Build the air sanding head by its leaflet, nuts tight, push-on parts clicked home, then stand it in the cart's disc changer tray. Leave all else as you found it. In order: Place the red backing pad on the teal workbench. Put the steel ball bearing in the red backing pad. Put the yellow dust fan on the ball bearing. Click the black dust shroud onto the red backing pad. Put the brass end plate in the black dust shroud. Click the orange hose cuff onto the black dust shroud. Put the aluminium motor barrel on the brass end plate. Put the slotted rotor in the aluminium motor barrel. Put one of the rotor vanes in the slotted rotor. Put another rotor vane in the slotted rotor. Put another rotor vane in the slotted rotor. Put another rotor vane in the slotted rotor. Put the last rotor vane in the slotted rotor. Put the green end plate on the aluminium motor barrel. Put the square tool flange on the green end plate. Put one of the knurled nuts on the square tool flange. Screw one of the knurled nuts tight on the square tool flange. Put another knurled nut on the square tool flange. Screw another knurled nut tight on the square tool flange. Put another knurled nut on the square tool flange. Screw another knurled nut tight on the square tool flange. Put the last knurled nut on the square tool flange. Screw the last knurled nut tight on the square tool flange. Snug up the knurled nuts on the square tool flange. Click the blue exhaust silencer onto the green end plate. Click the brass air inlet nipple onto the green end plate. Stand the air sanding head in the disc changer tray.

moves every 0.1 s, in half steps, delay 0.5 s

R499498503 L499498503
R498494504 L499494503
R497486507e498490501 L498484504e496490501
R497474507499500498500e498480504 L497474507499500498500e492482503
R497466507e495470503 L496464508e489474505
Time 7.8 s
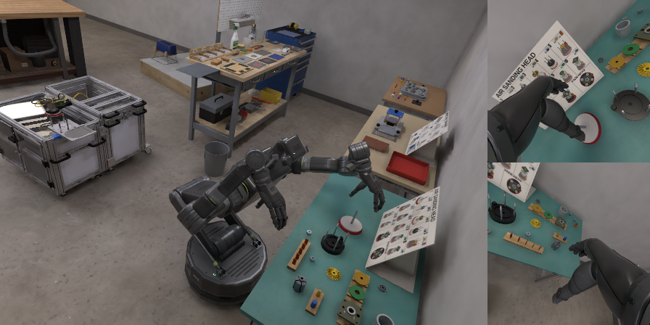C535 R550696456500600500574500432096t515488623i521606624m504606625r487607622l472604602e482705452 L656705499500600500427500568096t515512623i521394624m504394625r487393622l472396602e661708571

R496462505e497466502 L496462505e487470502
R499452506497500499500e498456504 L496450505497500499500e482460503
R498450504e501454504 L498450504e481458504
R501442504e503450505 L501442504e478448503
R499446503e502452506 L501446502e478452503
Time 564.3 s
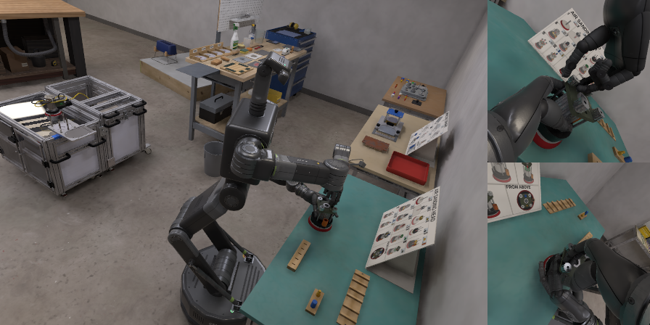C535 R633725521500600500479500402026t515526624i524567626m506567625r490540566l478539560e604662480 L626738513512509401401498488054t495489624i529414629m502425632r487382618l470391599e530733599

R499498498500392500500
R499498498500394500500e486466420
R499500498500394500500
R501500497500392500500
R501498497501392502500
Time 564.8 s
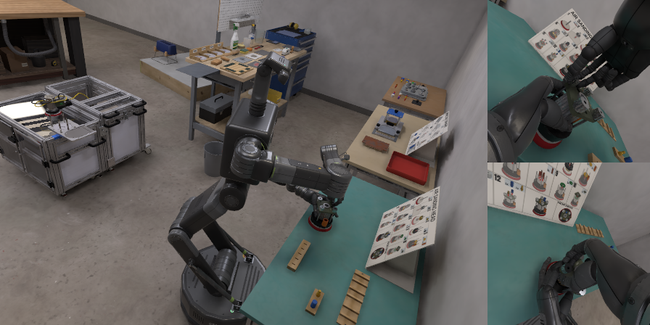C535 R633725521500600500550500413026t515526624i524567626m506568625r490540566l479539560e603662468 L626738513512509401401498488055t494489624i529414629m502423632r487382618l470391599e530734599

R501498497501392502500
R501498497501398502500
R502500496503414501500
R503498498503432501500
R502500496501442502500
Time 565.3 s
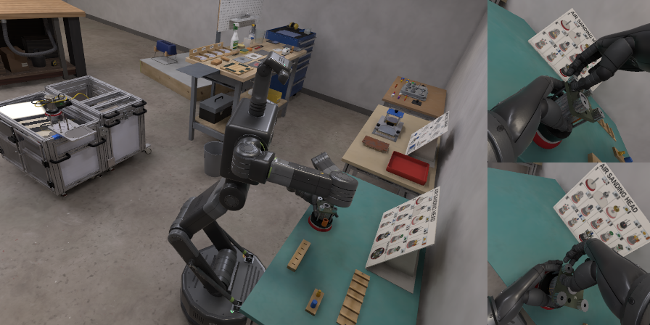C535 R633725521500600499600500494026t515526624i524567626m506568625r490540566l479539560e599654447 L626738513512509401401498488055t494489624i529414629m502423632r487382618l470391599e530733599

R505498497503454501500
hold
Lt501468497
R500500500500500500500
hold
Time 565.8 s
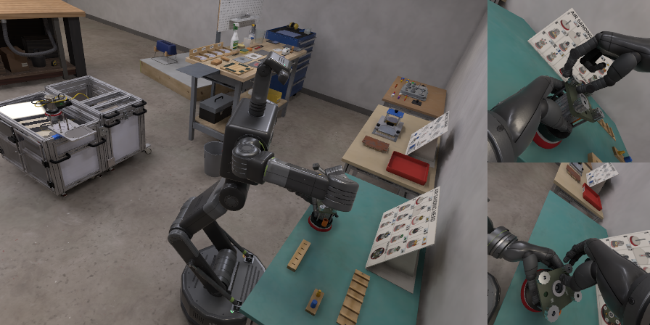C535 R632725521500600499570501572025t516527624i524567626m506568625r490540566l479539560e593645435 L626737513512509401401498488056t494490624i529414629m502423632r487382618l470391599e531733599

hold
Lt501466497
Rt500502500i500497500m500498500
Rt500505500i500495500m500495500 Lt500466497
Rt500505500i500494500m500495500
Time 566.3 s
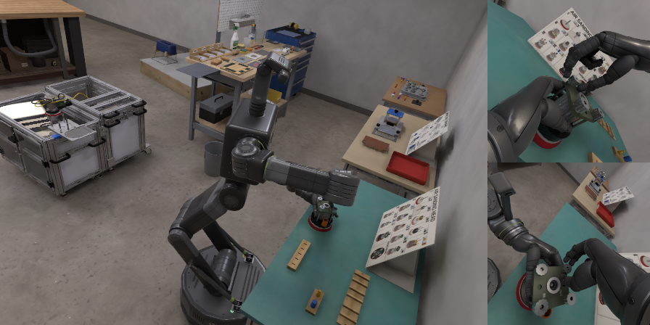C535 R633725521501600500553500585026t515527624i524567626m506568625r490540566l478539560e593642435 L626737513511509401401498488057t493491624i529414629m502423632r487382618l470391599e531733599

Rt500505500i500495500m500495500
Rt500505499i500497499m500497499
Rt502520494i498489497m500490496r500500498l501500498
R501500497500502500500t500504499i500497499m500498499r499500500l501500500
R500500500499522503500t501515495i499491497m500493497r500500499l501500499e501510497
R500500500499546503500t502525491i498486495m499488495r500500497l501500497
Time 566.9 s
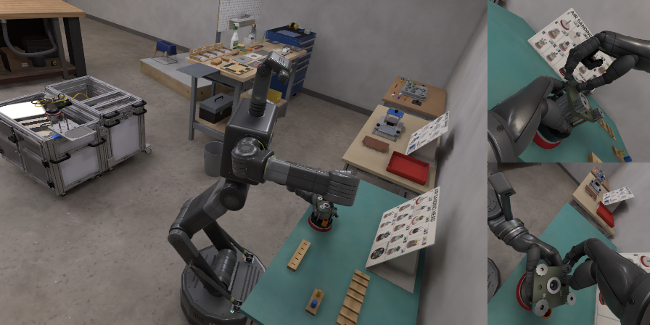C535 R633725521500600500553500585019t515529625i524563626m506563626r490540566l478539560e593642435 L626738513512509401401498488057t493491624i529414629m502423632r487382618l470391599e531733599

R502500499500560500500t503527490m499487494l501500497
R502500499500572500500r500500497
R502498499500586500500t504525491m500488495r500500497l501501498
R503498501500594500500l501501498
R503500501499596498500t504524491i497488496r500500497l501501498
R503500501499596498500t504523492m500489495r499500497l500501498
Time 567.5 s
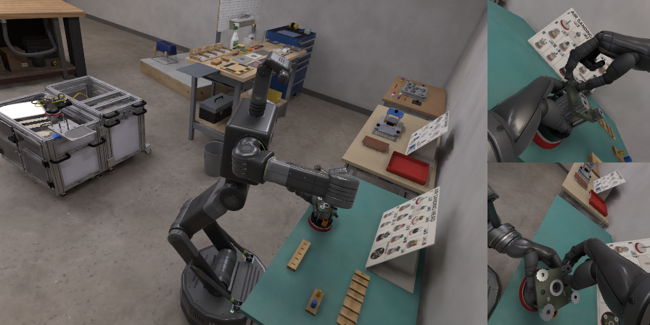C535 R633725521499600500570501571017t513530624i525561625m506562625r491540564l478539558e593644435 L626738513512509401401498488057t493491624i529414629m502423632r487382618l470391599e530733599

R503500501500596500500i497489496l500501498
R502500499498596501500t504522493m499490496r499501498l500501498
R500500500498592501500m499490496l501501498
R500500500498566501500i498490497l501501498
Rr500502499
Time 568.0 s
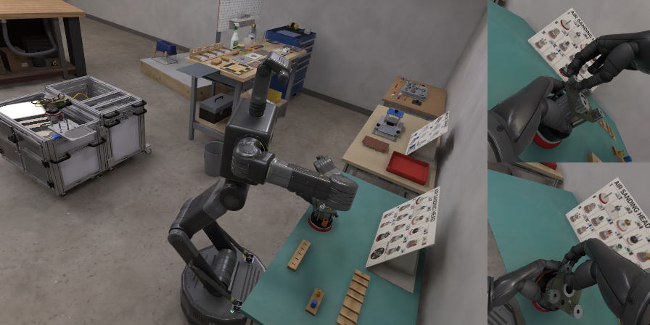C535 R633725521500600500600500499016t513530624i525561625m506562625r491540560l478540554e598653443 L626738513512509401401498488057t493491624i529414629m502423632r487382618l470391599e530733599

R500500500501506502500t504521493
hold
R500500500500502500500t503503500i500498500m501499500r499500504l502498504
R500500500500534500500t503505499i499498499r499499510l502497508
R501500497501574502500t503514496i498494498m500494498r500499507l501498506e503540549
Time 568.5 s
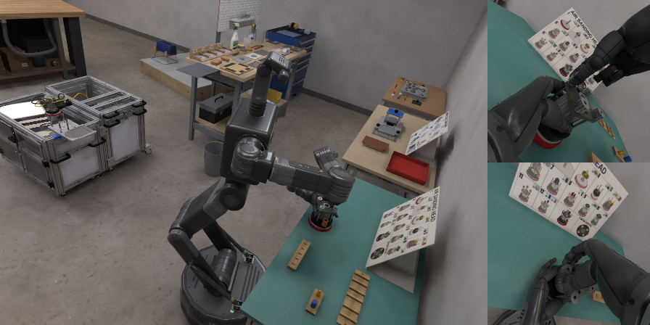C535 R633725521500600500574500433017t512530624i524561625m506562625r490540557l477542552e603660461 L626738513512509401401498488057t493491623i529414629m502423632r487382618l470391599e530733599

R501500497501598502500t504527490i497488495m499488494r500501501l500500501e501540558
R499502498500602500500t505532486i497484494m499485492r500500497l501501497e502504559
R499500498498570501500m499486493r500500497
R499498498498530501500t505531487r500500497l501501498e501490519
Rt505530487l500500498
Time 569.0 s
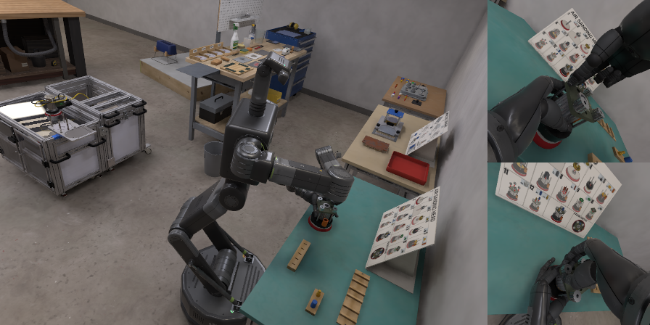C535 R633725521500600501561500421015t513531624i524560625m507562625r490540563l479539557e603661464 L626738513512509401401498488055t493489624i529414629m502424632r487382618l470391599e530733599

Rt504529488m500486494r500501497l500500498
Rt503524490i498487495m500488495
Rt501511497i499495498m500495498r500500499
Rt500499500i500501500m499500500r500499502l500500501
R499500498m500501500
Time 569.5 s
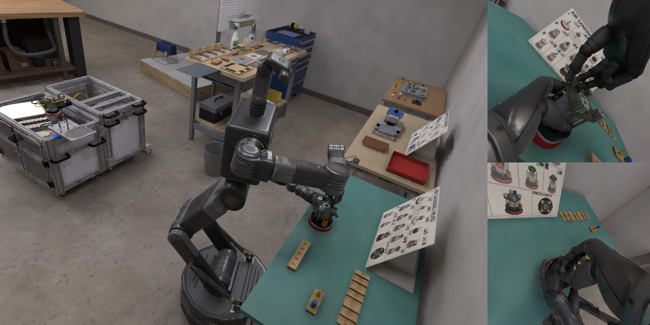C535 R633725521500600500506500400012t513533624i524560625m505561625r490541560l479540555e604664476 L626738513512509401401498488055t493489624i529414629m502424632r487382618l470391599e530734598

Rt500499500i500502500m500502500r500500501
Rt500499500i500502500m500502500
Rt500496500i499505500m500504500l501500501
Rt501495500i499505500m501505500r500500502l501499502
Ri500504500m501502500r500500504l501498503
Rt501499500r500500504
R501498497502496499500t501500500r500500503l500500502
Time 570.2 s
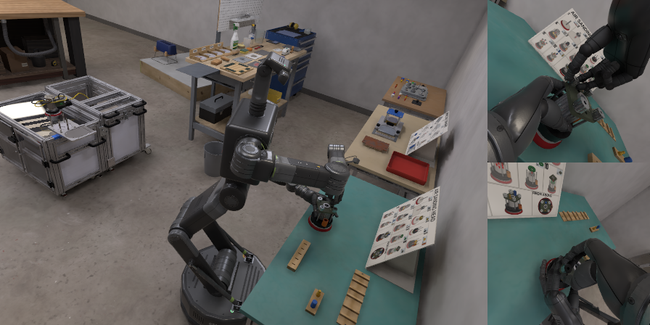C535 R633725521500600500506500400017t513531624i524562626m505563625r490540560l478540554e604663476 L626738513512509401401498488055t493489624i529414629m502424632r487382618l470391599e530734598

R501498497502466499500r500500502
R499500498500428500500r500500502l500500501e500490461
R497498499500406500500l500500502e497506446
R497498499500400500500
R499498498500400500500
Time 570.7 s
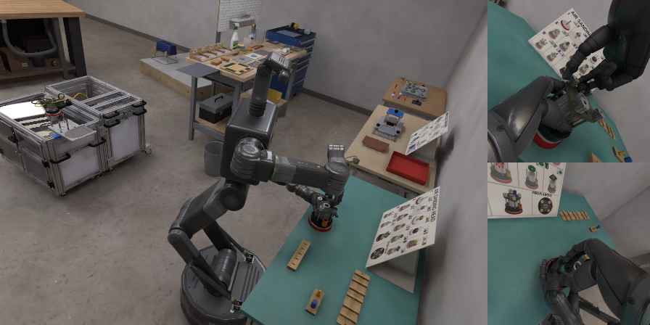C535 R633725521500600500506500400027t514526624i524568626m506567625r490540563l479538557e604663476 L626738513512509401401498488055t493489624i529414629m502424632r487382618l470391599e530734598

R501498497500400500500e488472423
R501500497500400500500
R499500496501402502500e475486415
R498498497502434499500
R499498498502472499500
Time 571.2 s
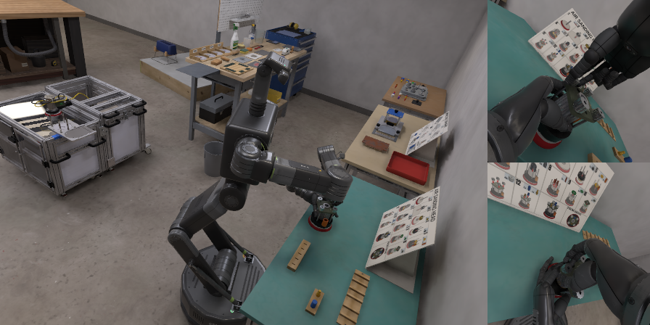C535 R633725521500600500563501422026t515526624i524568626m506567625r490540566l479539559e603662465 L626738513512509401401498488055t493489624i529414629m502424632r487382618l470391599e530734598

hold
hold
Rt500502500i500498500m500499500
Rt500505500i500494500m500495500
hold
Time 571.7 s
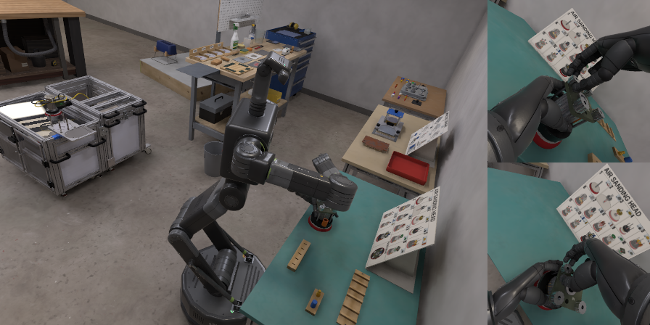C535 R633725521500600500600500494026t515526624i524568626m506567625r490540566l479539560e599656446 L626737513512509401401498488055t493489624i529414629m502424632r487382618l470391599e530733599

Rt500505500i500494500m500495500
Rt500504500i500495500m501500500
Rt501510497i499495498m500495498r500500499l500500499
Rt503524490i498489495m499488494r500500497l500500497
Rt504532485i497485493m499484492l501500497
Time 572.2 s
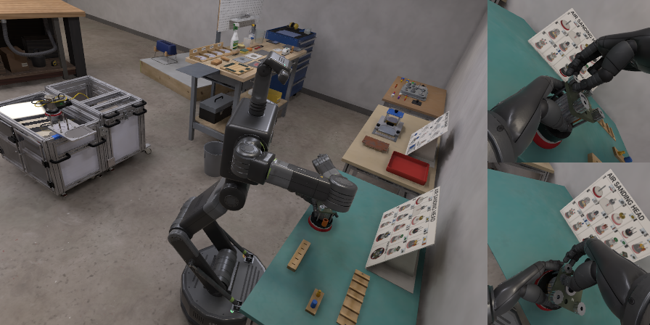C535 R633725521500600500600500496023t515528624i524566626m506565625r490540566l479539560e599656445 L626738513512509401401498488055t493489624i529414629m502424632r487382618l470391599e530733599

R502498499500502500500t503524491i498488496m500488495r500500497
R502498499500528500500t502524491m500488495r500500497l501501497
R502498499501560502500t502524490
R500498500500578500500t502524490i498490496r500500497l500500498
R500498500500582500500t502523491r499500497l500500498
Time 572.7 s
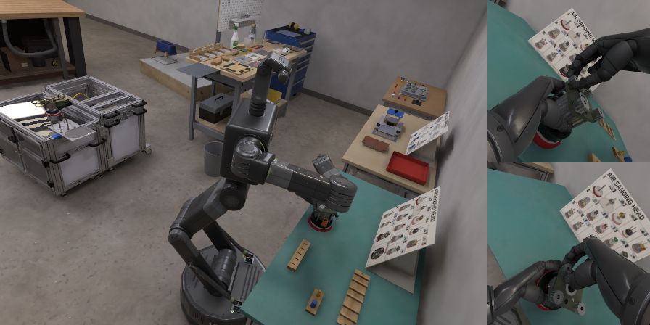C535 R633725521500600500600500496013t515533624i524560625m506562625r490540564l479539558e599656445 L626738513512509401401498488055t493489624i529414629m502424632r487382618l470391599e530733599

R500498500500582500500
R500498500500580500500t503525490i497489496m499487494r500501498l500501498e510514564
R500498500500556500500t503521492i498491497m500488495r500501498l500501498
Rt502524490i497489496
R499502496498504501500t503528488i495485495m502482493r499501499l500501499 Lt500465497
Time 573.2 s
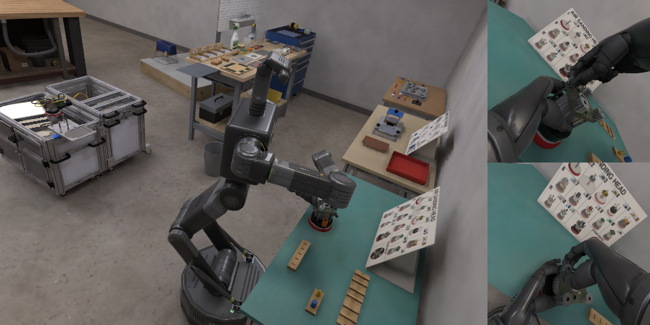C535 R633725521500600501589501454013t515533624i524559625m506562625r491540560l479540554e601659454 L626737513512509401401498488055t493489624i529414629m502424632r487382618l470391599e530733599

Rt503531485i496486494m500481491 Lt499469497m500509498
Rt505534483i495483493m501478490r499502499 Lt500465497i497519500m500513497
R498506494501502502500t500500501i498499500m502497499r500499507l502498506
R499506496502532499500t500502501m502493499r500499510l502498508
R499506496500574500500m501493499
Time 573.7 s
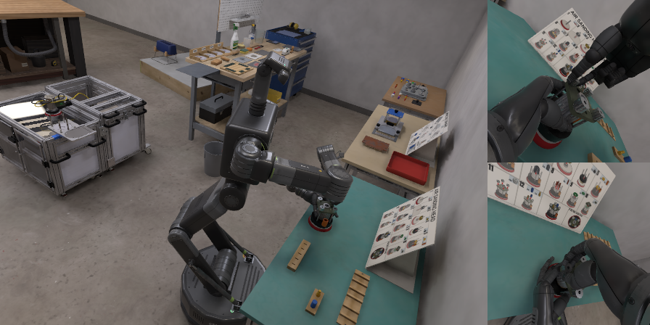C535 R633724522500600501558501419013t516534623i526558625m505565626r491541557l477541552e603662466 L626737513512508401401498488056t493490624i529414629m502423632r487382618l470391599e531733599

R499506496501598502500e503502561
R498506497501600502500m501492499e502478552
R496506498501570502500t501515495i497494498m500492496r500500499l501500499
R494506499501530502500t500505499i498499500m500495498r499500500l501500500
Rt501507499i498498500
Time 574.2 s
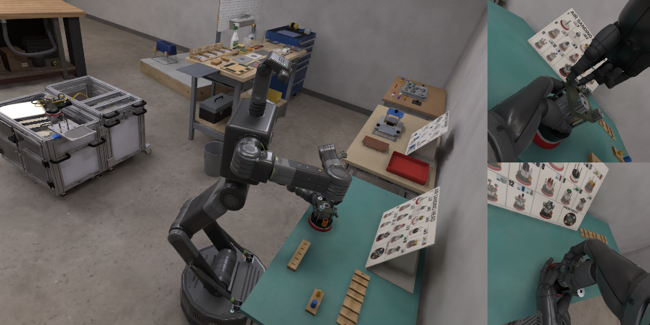C535 R633724522501600501543500410016t515532625i526559625m506566626r490540564l478539558e603663468 L626737513512509401401498488058t492491623i528414629m501422633r487382618l470391599e531733599

Rt503517495i498494498m500490496r500500499l501500499
Rt504523492i497490497m500487495r500500497l501501497
Rt503518494i498493498m500489496r500500498l501500498
Rt502507497i499500499m500496498r500500501l501500500
Rt501497499i499506500m500501499l501499502
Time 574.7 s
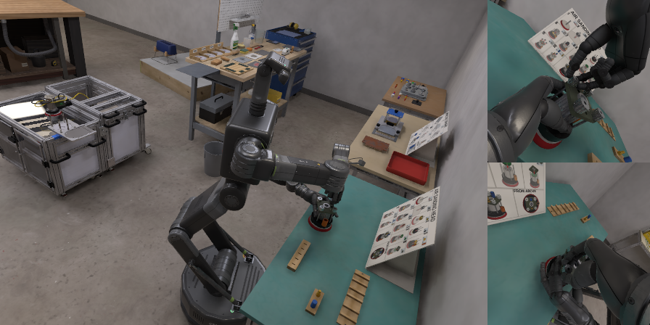C535 R634724521501600500484500401017t513531625i525559625m506566627r490540566l478539559e604662479 L626737513512509401401498488058t492492623i529415629m501422632r487382618l470391599e530733599

R496504501t501495499i499507499m500502499r500500502l501500502
Ri499505500
Rt500497500l501500501
hold
R501500497500496500500
R499500498500462500500
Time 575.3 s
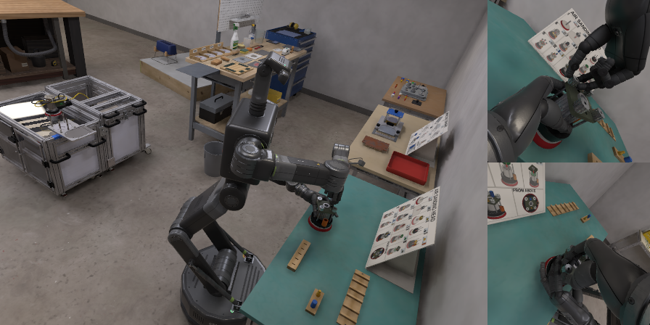C535 R634724521501600500484500401018t515531624i524562625m506566626r490540565l478539558e604662479 L626737513512509401401498488058t492491623i529415629m501422632r487382618l470391599e530733599

R499500498500418500500e502486460
R498498497500392500500e499500440
R498500497500386500500e495512426
R499498498502386499500
R499498498500388500500
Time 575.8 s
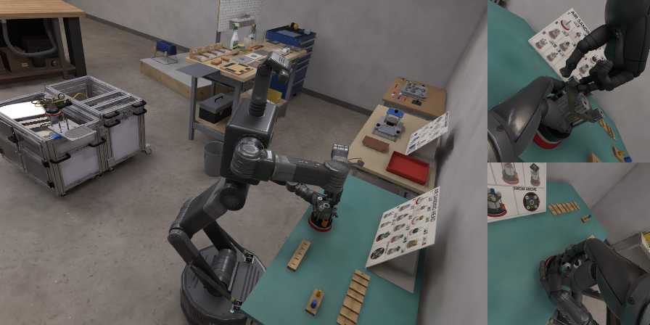C535 R633725521500600500488500401026t515526624i523567625m506567625r490540566l478539560e604663479 L626738513512509401401498488058t492492623i529415629m501422632r487382618l470391599e530733599

R499498498500386500500e483470412
R499498498501388502500
R499498496500424500500
R501498497502470499500
hold
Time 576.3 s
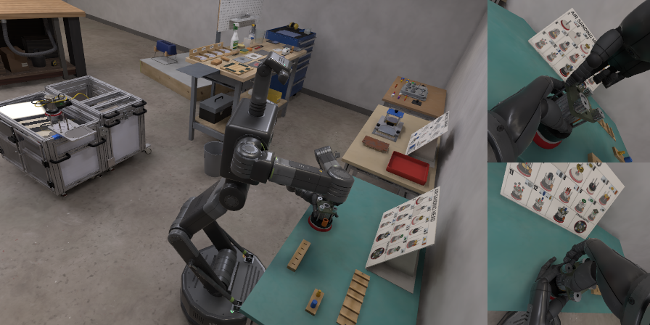C535 R633725521500600501576500436026t515526624i523567625m506567625r490540566l478539560e603661463 L626738513512509401401498488058t492492623i529415629m501422632r487382618l470391599e530733599

hold
R502498499
hold
Rt500504500i500496500m500496500
Ri500495500m500495500
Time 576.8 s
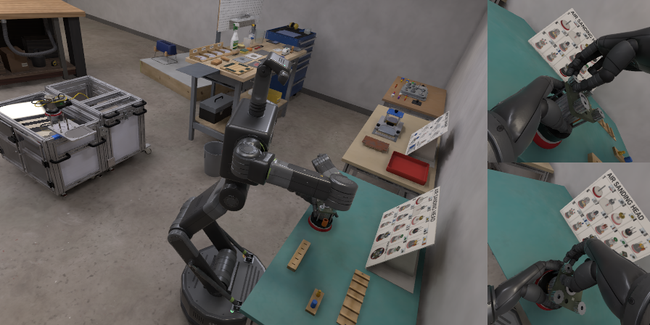C535 R632725521500600500600500496026t515526624i523567625m506567625r490540566l478539560e599655446 L626737513512509401401498488058t492491623i529415629m501422632r487382618l470391599e530734598

Rt500504500i500495500m500495500
Rt500504500i500495500m500495500
Ri500495500m500494500
Rt500505500m500493499
R499502498500512500500t500506500
R499502498498542501500t500506499i499495499m500494498
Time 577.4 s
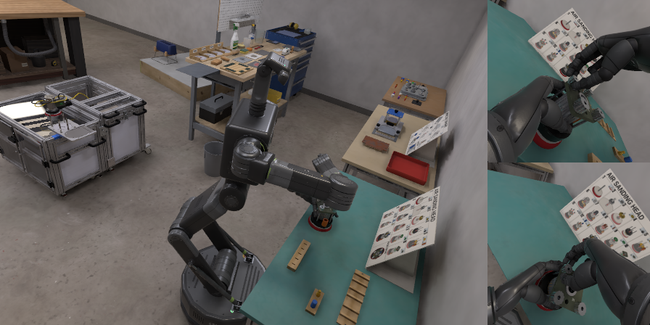C535 R633725521500600501600500496020t515529624i523563625m506565626r490540566l478539560e599655446 L626738513512509401401498488058t492492623i529415629m501422632r487382618l470391599e530734598

R499504498499570503500t502520493i498489496m499487494r500501498l501500498
R497504499500582500500t501507499i499497499m499495498r500501500l501500500
R496502498500584500500t504517496i499493498m499490496r500501499l501500499
R496502498498584501500t506525492i498489496m499486494r500500497l501500497
R496502498498570501500t506526490i498488495m499484493l501501497
R496502498498538501500t507524492i497490496m498485494r500500497
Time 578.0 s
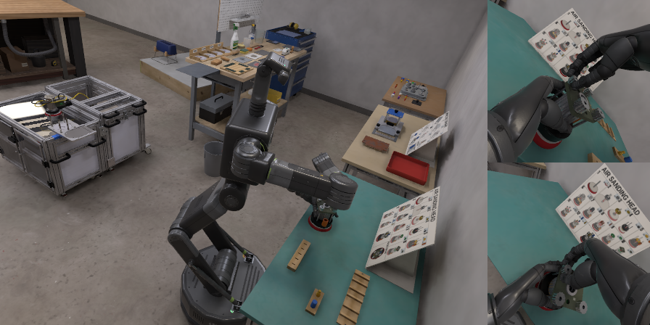C535 R633724521500600500598500483018t514529625i524560626m507564627r490540566l478539560e600656449 L626737513512509401401498488058t492491623i529415629m501422632r487382618l470391599e530734598

Rt508522493i497491497m498485495r499500497l501501498
R495502496501504502500l501501498
R495502496501502502500r500500497l500501498
Rt508520494i498493497m499486494 Lt500479500i498511501m500508499
Rt507511497i499499499m500492496r500500501l501499501 Lt500496500i500502500m500501500l500499500
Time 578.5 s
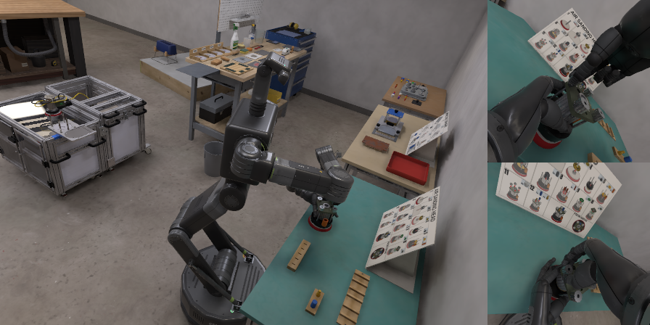C535 R633724521500600501563500422016t509531625i525558625m508565627r491540563l478539557e603662465 L626737513512509401401498488058t492492623i529415629m501422632r487382618l470391599e530734598

Rt506499500i499507500m500500498r500500505l501499504 Lt500501500i500501500m500499500
Rt506493500i499511500m500504498r500500506l501499505 Li499504500m500498499
Rl501499504 Lt499499500i499502500m500496499
Rt501494500i500506500 Lt499498500i500501500m500496499l500501501
Ri500502500r499500501 Lt506503501i498495499m501496497r500503501l501502502
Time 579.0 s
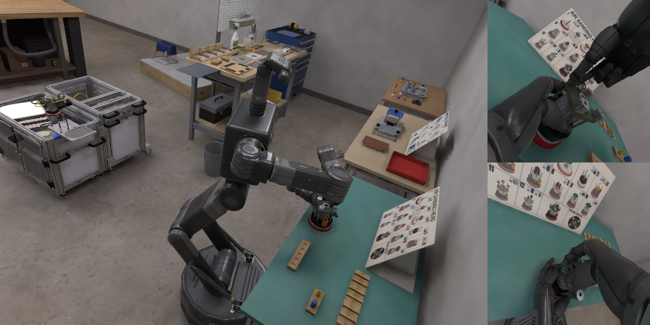C535 R634724521500600500558500419015t509531624i524557625m506565627r491540559l477541554e603663466 L626737513512509401401498488059t492492623i529413629m501422633r487382618l470391599e530734598

Lt511508501i496489498m502497496r501507503l502503502
Lt519512500i495486496m502496495r501508503l502503502
Lt517510500i492485495m502494497r501507502
Lt510506500i495490497m501490498r500504501l501502501
Li498496499m501487499r500502501
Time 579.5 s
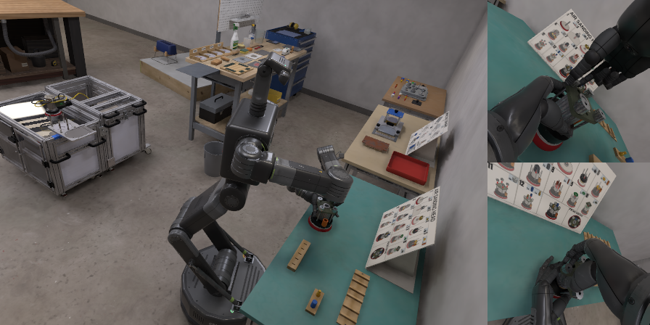C535 R633725521500600500558501419029t515525624i524569625m506569625r491540565l478539559e603663466 L627738513512509401401499488069t493499622i529409628m501419632r487382618l469391599e531734599

Lm500487499
hold
R499498498500494500500 Lm500497500r500501500
R499498498500480500500 Lt501498501i500499500r500502500l500501501
R501500497500468500500e498478477 Lt501497501i500501500r500503500l500502502
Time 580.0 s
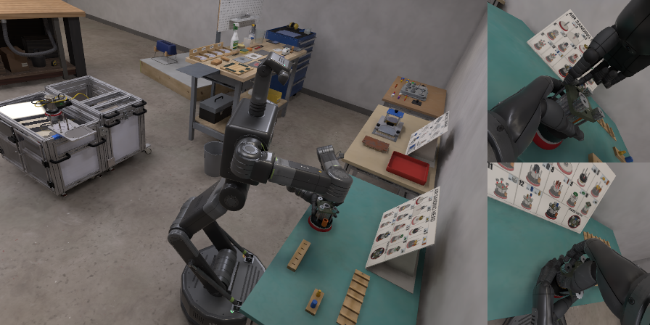C535 R633725521500600500558501419030t515524624i524569625m506570625r490540566l478539560e603663466 L626737513512509401401500488093t514511623i521394624m504411626r488392621l472395602e531734600

R501500497500462500500e498468477 Lt500496501i500502501r500503500
R499498498500468500500 Li500503501r500504500l500503502
R499498498500482500500
hold
hold
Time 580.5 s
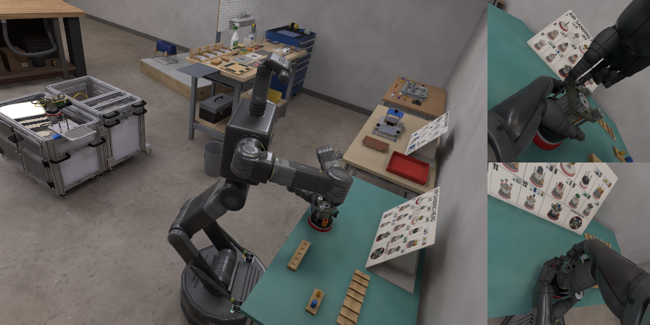C535 R633725521500600500563501422030t515524624i524569625m506570625r490540566l478539560e603662465 L626737513512509401401500488096t515511623i521395625m504399625r488394622l472395602e531734600

Lt500504499i500496499m500495500r500496500l500497498
Lt500505499r500495500l500496498
Lm500496500
hold
hold
